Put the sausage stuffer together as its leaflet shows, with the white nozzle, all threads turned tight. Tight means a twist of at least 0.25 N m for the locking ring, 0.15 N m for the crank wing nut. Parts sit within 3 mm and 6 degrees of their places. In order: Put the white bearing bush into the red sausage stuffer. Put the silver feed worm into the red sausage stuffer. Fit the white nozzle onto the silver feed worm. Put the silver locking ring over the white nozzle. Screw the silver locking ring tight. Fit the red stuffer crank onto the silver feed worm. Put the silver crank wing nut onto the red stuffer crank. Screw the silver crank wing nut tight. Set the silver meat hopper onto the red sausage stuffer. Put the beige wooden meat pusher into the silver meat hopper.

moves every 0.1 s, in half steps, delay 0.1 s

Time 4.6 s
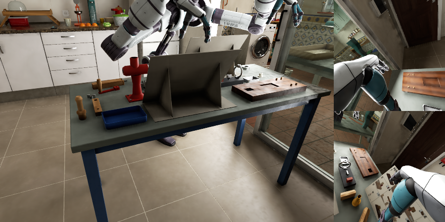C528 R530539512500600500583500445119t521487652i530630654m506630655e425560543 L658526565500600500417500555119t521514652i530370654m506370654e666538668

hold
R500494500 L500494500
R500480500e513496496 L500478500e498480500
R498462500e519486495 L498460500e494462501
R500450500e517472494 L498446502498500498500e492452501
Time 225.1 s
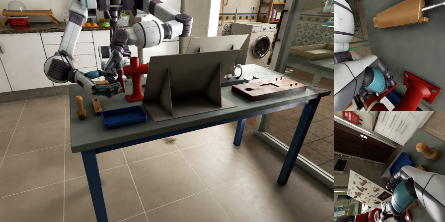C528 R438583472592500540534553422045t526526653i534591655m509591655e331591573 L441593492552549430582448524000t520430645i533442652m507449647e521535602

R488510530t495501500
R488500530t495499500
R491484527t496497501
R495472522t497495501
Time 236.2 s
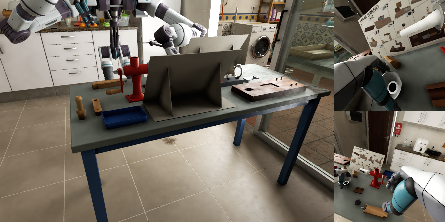C528 R397526535532594513540499408044t521526654i534591655m509591655e276542567 L510601544500600500426500567117t521511653i534375655m509372655e553555660

hold
hold
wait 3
L500498500
hold
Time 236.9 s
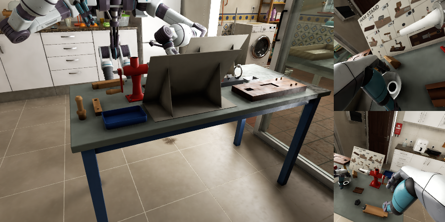C528 R397526535532594513540499408044t521526654i534591655m509591655e276542567 L509601544500600500426500567117t521511653i534375655m509372655e553554660

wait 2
Lt500494501i500501500m500503500
Lt500493501i500502500m500505500
Li500501499m500505500
Lt500496500i500498498m500505500
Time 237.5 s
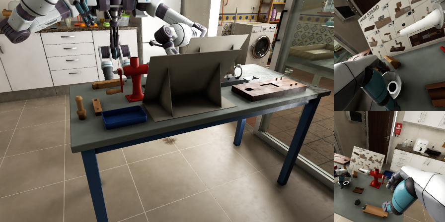C528 R397526535532594513540499408044t521526654i534591655m509591655e276542567 L509601544500600500426500567109t521506653i533379656m509375654e553554660

Lt500497500i500496498m500505500
Lt500497500i501495498m500505500
Lt500497500i501491498m500505500
Lt500497499i501490497m500505500
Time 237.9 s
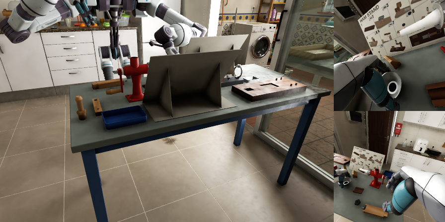C528 R397526535532594513540499408044t521526654i534591655m509591655e276542567 L509601544500600500426500567100t522502654i533382657m509381654e553554660

Lt500497500m500505500
Lt500496500m500505500
Lt500495500i500496499m500505500
Lm500505500
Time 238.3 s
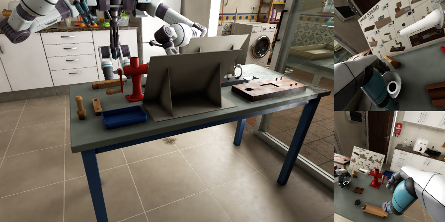C528 R397526535532594513540499408044t521526654i534591655m509591655e276542567 L509601544500600500426500567096t522498653i534376656m509387654e553554660

Lt500496500m500505500
Lt500496500m500505500
Lt500498500i500501500m500501500
Lt500493501i500503501m500502500
Lt500489500i500505501m500504499
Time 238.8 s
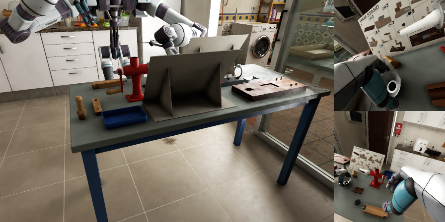C528 R397526535532594513540499408044t521526654i534591655m509591655e276542567 L509601544500600500426500567091t522494653i534373655m509392655e553554660

Lt500489500m500505499
Li500504501m500507499
Li497498499
hold
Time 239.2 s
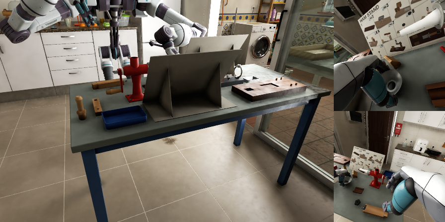C528 R397526535532594513540499408044t521526654i534591655m509591655e276542567 L509601544500600500426500567078t522485653i534378656m509395654e553554660

Lt500499500i497497499m501502500
Li499501500
hold
Li500501500
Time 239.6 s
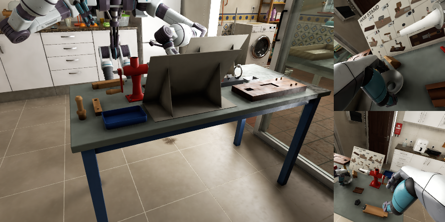C528 R397526535532594513540499408044t521526654i534591655m509591655e276542567 L509601544500600500426500567078t522484653i530377655m509396654e553554660

Li500501500m500501500
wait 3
Li500501500m500501500
Lt500501500i500499500m500501500
Lm500499500
Lt500501500i500498500
Lt500501500i500499500m500498500
Lt500502500i500498500m500498500
Lt500506500i500496499m500495500
Lt500514500i501495499m500488500
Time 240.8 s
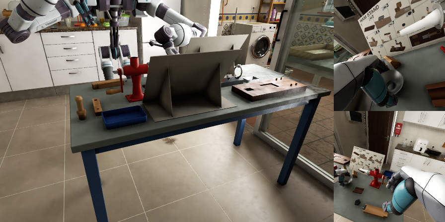C528 R397526535532594513540499408044t521526654i534591655m509591655e276542567 L509601544500600500426500567080t522486653i530376655m509393654e553554660

Lt500518500i502496499m500486500
Lt500516500i503497499m500486500
Lt500514499m500489500
hold
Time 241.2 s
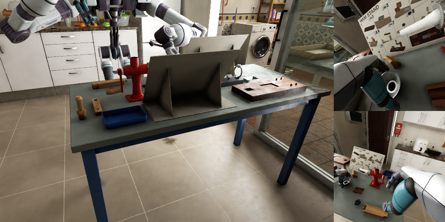C528 R397526535532594513540499408044t521526654i534591655m509591655e276542567 L509601544500600500426500567108t522504654i532371654m509379654e553554660

hold
hold
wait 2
L500500500500490500500
L503498499500480500500
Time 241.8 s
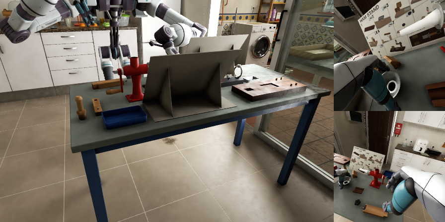C528 R397526535532594513540499408044t521526654i534591655m509591655e276542567 L509601544500600500426500567118t522512653i533374655m510372654e553554660

L503498499501476498500
L505500497501476498500
L503500497500478500500
L503500499502478501500
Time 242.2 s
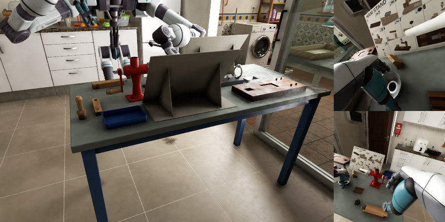C528 R397526535532594513540499408044t521526654i534591655m509591655e276542567 L510600544500600500416500554118t522512653i533374655m509372654e550556656

L500500500
L500500500501496498500
hold
L500500500
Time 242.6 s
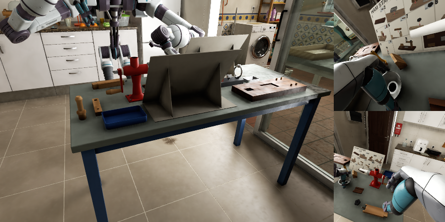C528 R397526535532594513540499408044t521526654i534591655m509591655e276542567 L510600544500600500411500546118t522512653i533374655m509372654e548558653

Lt499496501i500499500m500502500
Lt499493501i500502500m500505500
hold
Lt500496500i500503500m500505500
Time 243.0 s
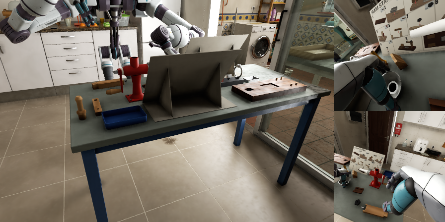C528 R397526535532594513540499408044t521526654i534591655m509591655e276542567 L510600544500600500411500546111t521507654i533376655m509375654e548558653

Lt500497499i501503499m500505500
Lt500497500i501503500m500505500
Lt500496500i500503500m500505500
Lt500495500i500505500m500505500
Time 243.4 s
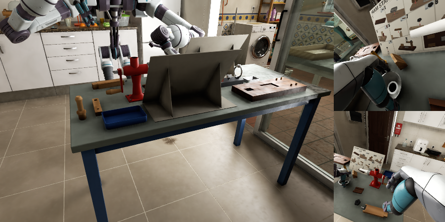C528 R397526535532594513540499408044t521526654i534591655m509591655e276542567 L510600544500600500411500546101t521502653i534380655m509381654e548558653

Li500504500m500505500
Lt500496500i500503500m500505500
Lt500495500i500504500m500505500
Lt500495500m500505500
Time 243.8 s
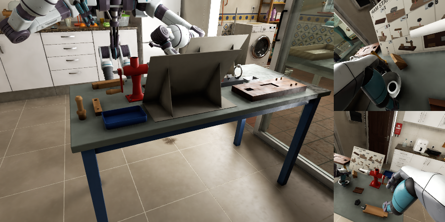C528 R397526535532594513540499408044t521526654i534591655m509591655e276542567 L510600544500600500411500546091t521497653i534384655m509387654e548558653

Lt500495500i500503500m500505500
Lt500501500i500504500m499500500
hold
Lt500499500i500499500m500501500
Lt500492500i500499500m500503500
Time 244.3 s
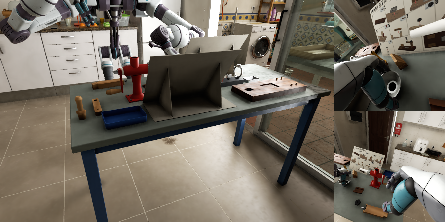C528 R397526535532594513540499408044t521526654i534591655m509591655e276542567 L510600544500600500411500546086t521496653i534389655m509390654e548558653

Lt500488500i500502500m500505499
Lt500487500i500505500m500506499
L500496500m500507499e503492499
L500470500t501488500i499507500m500508500e506482494
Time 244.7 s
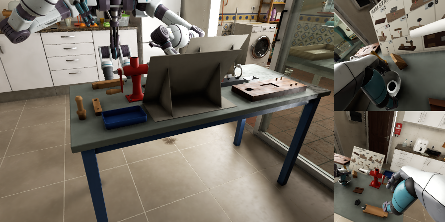C528 R397526535532594513540499408044t521526654i534591655m509591655e276542567 L510600544500600500411500546082t521492653i534388655m509391654e548558653

L500444500e508476488
L498432499
L498432499
L499430497
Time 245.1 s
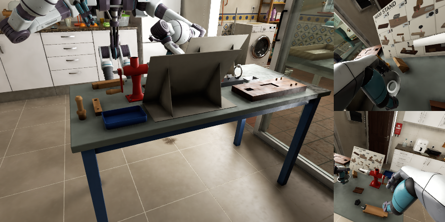C528 R397526535532594513540499408044t521526654i534591655m509591655e276542567 L510591544500600500411500546081t522492653i534390654m508392655e550554651

L498432499e506472481
L500430500e508468482
L501436503e511460485
L501460503e509468490
